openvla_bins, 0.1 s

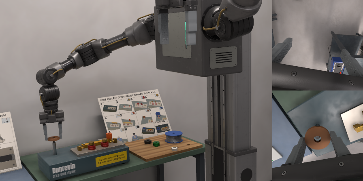R -388 217 1717, 5 99 16, 96 -9 26, 55. L 95 -119 851, 5 98 17, 41 13 -90, 110. Base. Camera 1417, -5 -98 -17

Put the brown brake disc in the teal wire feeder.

128 130 128 128 128 128 103 128 128 128 128 128 128 255 128 128 128
